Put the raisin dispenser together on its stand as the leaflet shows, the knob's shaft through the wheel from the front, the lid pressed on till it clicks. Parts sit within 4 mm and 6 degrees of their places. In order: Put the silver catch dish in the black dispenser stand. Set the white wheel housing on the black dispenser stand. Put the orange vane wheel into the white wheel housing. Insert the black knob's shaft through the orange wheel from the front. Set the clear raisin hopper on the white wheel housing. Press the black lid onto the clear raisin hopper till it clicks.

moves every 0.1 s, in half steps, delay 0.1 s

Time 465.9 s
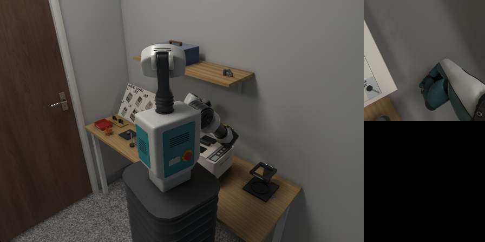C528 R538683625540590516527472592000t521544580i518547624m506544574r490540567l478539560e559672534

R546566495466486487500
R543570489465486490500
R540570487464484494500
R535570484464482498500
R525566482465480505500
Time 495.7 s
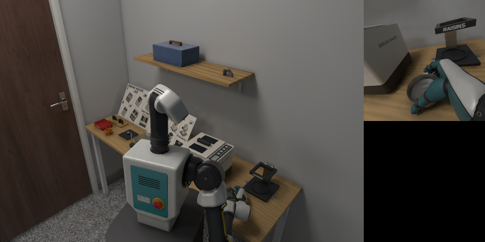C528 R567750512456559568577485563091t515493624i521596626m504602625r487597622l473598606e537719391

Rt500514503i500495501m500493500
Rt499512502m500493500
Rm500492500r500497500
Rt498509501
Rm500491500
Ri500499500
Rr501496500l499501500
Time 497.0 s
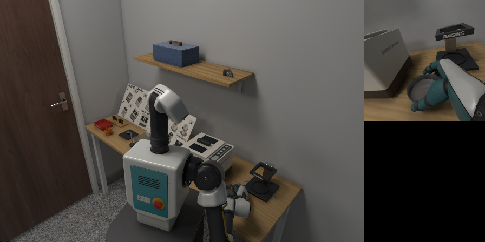C528 R567744512457559569578485561084t515496625i521590627m504601625r487595621l472594607e538718390

R543478479500534500500
R547492477500538500500
R548496476500540500500
R553496476500540500500
R553498476500540500500
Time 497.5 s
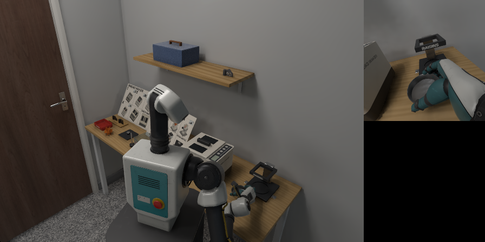C528 R581740506480559578593486534084t514496625i521589627m504601625r487595621l472594607e539715385

R555498476500540500500
R555498476502542499500
R553496476502542499500
R551496477500540500500
R550498484500538500500t499510501
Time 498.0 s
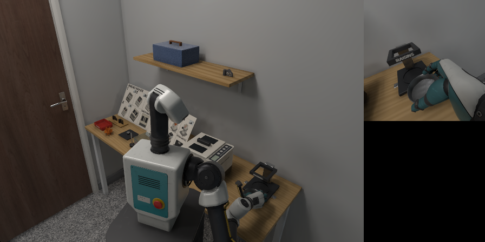C528 R595740500507559581599486502084t514496625i521589627m504601625r487595621l472594607e542715385

R550502495500536500500
R541506514500528500500
R528510533m501491501r501496501
R516512545l501499500
R511512545t499510502
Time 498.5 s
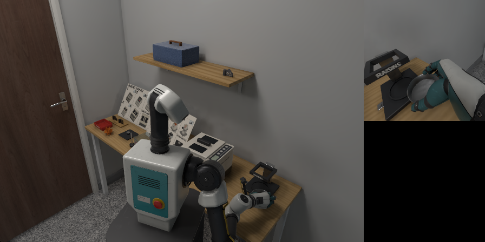C528 R604741502522559578598486484083t515496625i521589627m504600625r487595622l472594607e541719394

R508508533500502500500m500493500r501497500
Rt501513501i500498500r500499500l500499501
Rm499500500
hold
Rt500509500i500499499m500499500r501496501l500499501
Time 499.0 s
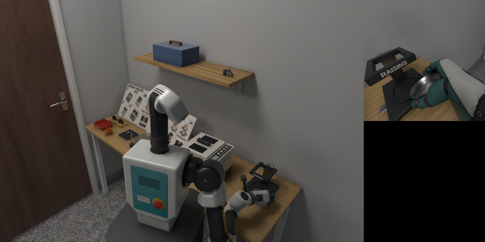C528 R606743507522559578597486483071t516504626i521587627m504593626r486601621l473592608e540722401

R499496503t499509500i500498500m500498500r501496501
R499488503505500496500l500498501
R499484507508500494500i500498500m500498500r501496501
R500486515509498491500t499505499i500500499r501497501
R504490524508498494500t499503499i500502499
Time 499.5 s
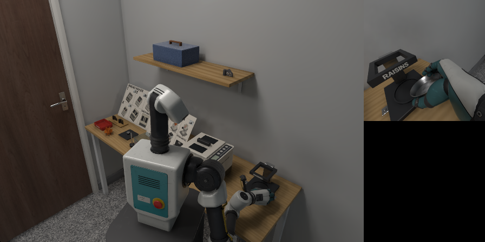C528 R606741509524555580597483482067t516506626i521584626m504590626r486602621l472592608e540722401

R507496530506500495500t499500500i500504500m500501500r501498501l501499500
R508500532t499499500i500504500m500502500
R506502532503500497500t499498500r501499500l500499500
R504502533503500497500r501500500l500497501
R504502533505500498500
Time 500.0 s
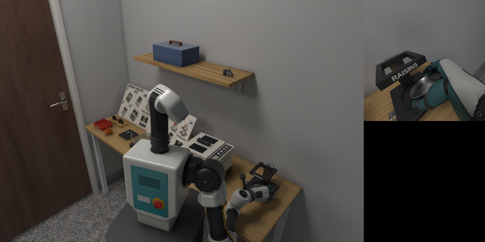C528 R608741516526551582596481482074t516502625i521589626m504592626r487602622l472590609e540724409

R505502531
R505502520t499500500
hold
Ri500501500
hold
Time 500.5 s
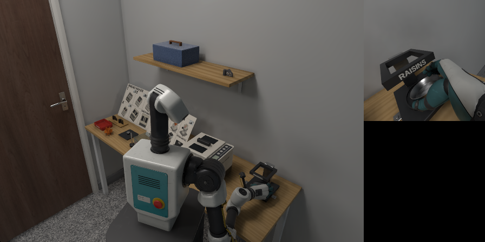C528 R609742520526549583596481481075t515501625i521589626m504592626r487602622l472589609e540725413

hold
R498496501t501500500
R499496503501500497500
R500498509
R500502515502500495500
R498502521502500495500
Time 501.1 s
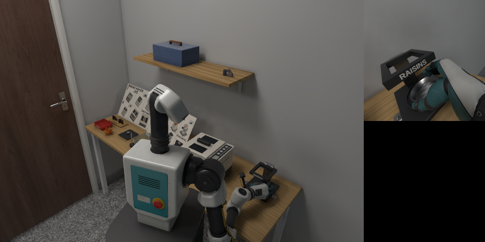C528 R609742521526548583596480481076t515500625i521590626m504592626r487602622l472588609e540725413

R499504522502500495500
R501504522502500495500
R503504521502500495500
R501504517502500495500
R500504515502500495500
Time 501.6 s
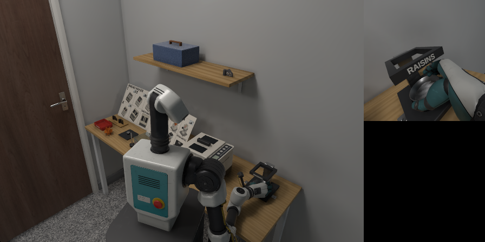C528 R610744527529545584595476481076t515500625i521590626m504592626r487602622l472588609e541726419

R498504510502500495500
R497504503
R497502499
hold
hold
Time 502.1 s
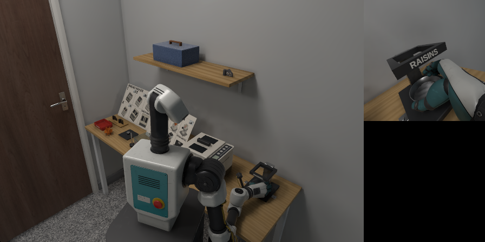C528 R610745528530544585594474480076t515500625i521590626m504592626r488602622l472589609e541726420

R497500499499500498500t499500500l500501500
Rt500497500i500505500m500505500r500502500l500505498
R499500498t500491499i500512499m500511500r500504500l500511496
Rt500488498i500512499m500514499r500505499l500514493
Ri500511498m500511499r500504499l500513493
hold
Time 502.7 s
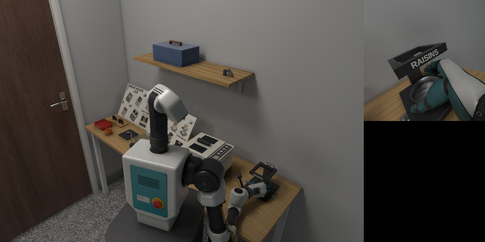C528 R610744528530544585594473480095t515491624i521601625m504602626r487606621l472597606e541726420

Rr500501500
hold
Rl499504498
hold
R498500495
R493494475
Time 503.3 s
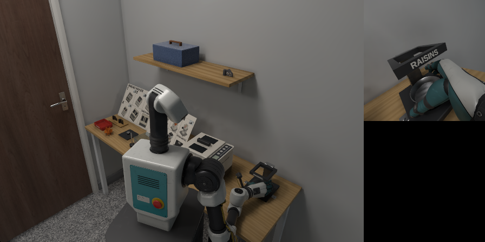C528 R610744528530543585594473480096t515487623i521607624m504608625r487608621l472605602e541726420

R486488454
R478478440
R471472436
R472466433
R473460429
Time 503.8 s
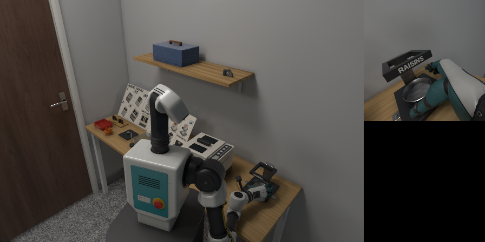C528 R606741516530544584594473480096t515487623i521607624m504608625r487608621l472605602e539724405

R474450426
R474440426
R478430435
R481428452
R487436475
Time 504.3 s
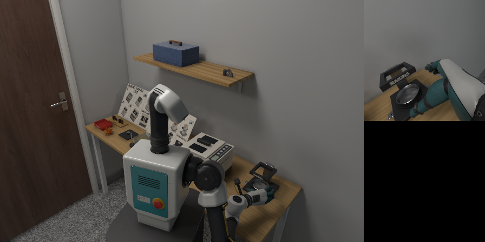C528 R601730500530544585594473481096t515487623i521607624m504608625r487608621l472605602e541717389

R492450493
R498470501
hold
hold
hold
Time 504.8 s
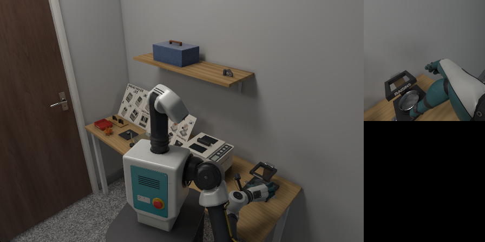C528 R599720497530544585594473480096t515487623i521607624m504608625r487608621l472605602e543714385

B499501501
B495505506
B488512516
B480521528
B472528538
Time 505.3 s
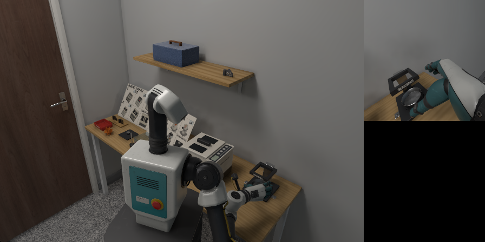C528 R592721500526544586595473484096t515487623i521607624m504608625r487608621l472605601e539714385

B465534546
B461537552
B459539554
B459539555
B461537552
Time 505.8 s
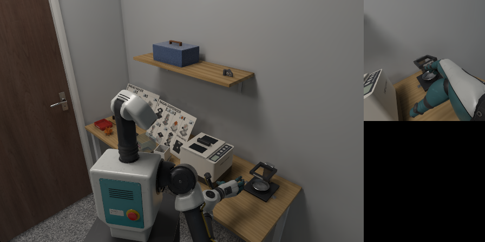C528 R554720505511544589596473502096t515487623i521607624m504608625r487608621l472605601e524714383

R498498501 B466533546
B471529539
B478522529
B486514519
hold
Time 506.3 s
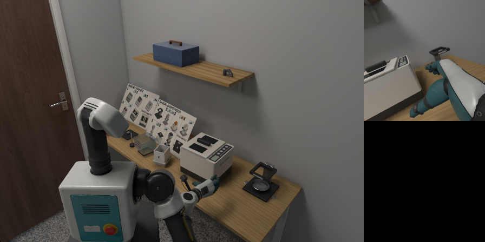C528 R529720505500544590595473513096t515487623i521607624m504608625r487608621l472605602e515714381

hold
hold
hold
hold
hold
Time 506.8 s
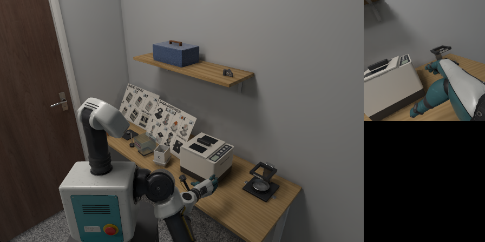C528 R528720505499544590595473514096t515487623i521607624m504608625r487608621l472605601e514714381

hold
hold
R508508507496508500500t500499499i500501499m500501499r500501500l500501499
R518518512492518501500t500498499i500502499r500501499l500502499
R525530517486528504500i500502499
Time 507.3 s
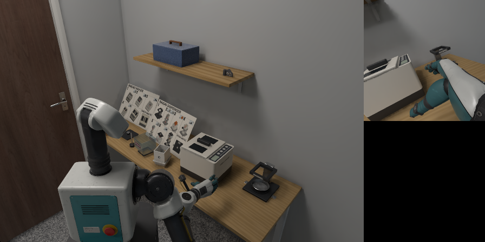C528 R529722506503546589596473510096t515486622i521605624m504608624r487609621l472605602e510716383

R525536522481532506500m500501500
R518540525475534509500
R509540525473532512500
R497538523472528515500
R488534523471526518500
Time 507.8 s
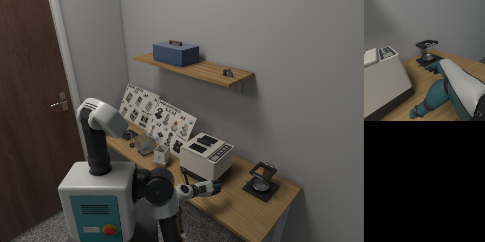C528 R534732510520563575598481489096t515485622i521605624m504609624r487609620l472607601e495726400

R476532526470522520500
R467526528468518521500
R458522534467512524500
R452516539465508524500
R443510545466504526500
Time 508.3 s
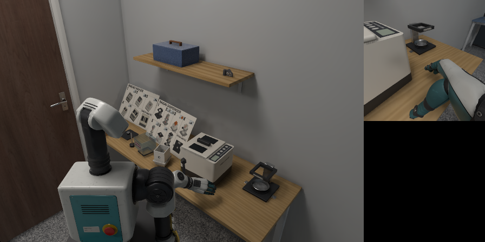C528 R526740517516583553598495479096t515485622i521605624m504609624r487609620l472607601e482728422

R437504550466498526500
R428496554466492526500
R424490556468488525500
R419484558469482525500
R417478559471478524500
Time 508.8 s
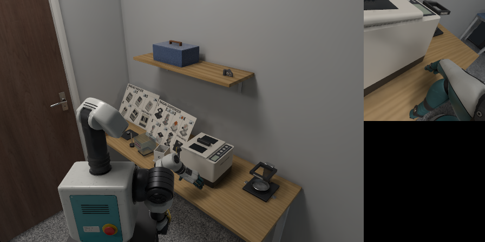C528 R509740529495596529598510485096t515485622i521605624m504609624r487609620l472607601e472721445

R415472560472474521500
R413466561474472520500
R415460560478470519500
R415456560481468517500
R416452557485464515500
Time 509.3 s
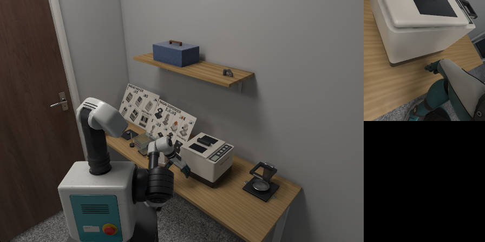C528 R490734541476597507597523502096t515485622i521605624m504609624r487609620l472607601e466711461

R418448556488460512500
R423446558493458510500
R433446561498458505500
R443446565503458503500
R452446565509458500500
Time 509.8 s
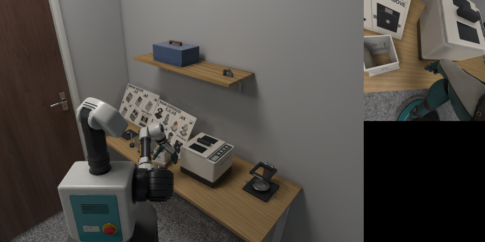C528 R471721556470595489588532534096t515485622i521606624m504609624r487609620l472607601e459694477

R465452564514460496500
R475458562515462493500
R485466559516462491500
R490474557517462490500
R495486553517462488500
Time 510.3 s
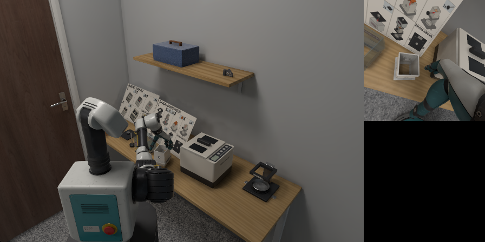C528 R466713570477597490575524561096t515485622i521606624m504609624r487609620l472607601e458685483

R497494547516462486500
R498502545513462485500
R498510540512464484500
R498518536512464484500
R499520531511466484500
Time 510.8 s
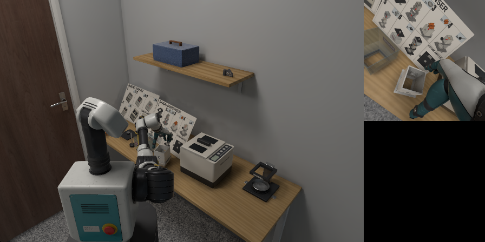C528 R466714582491599496554509584096t515485622i521606624m504609624r487609620l472607601e460681485

R497520523508472488500
R498514514507480490500
R498508505504488494500
R498502501
hold
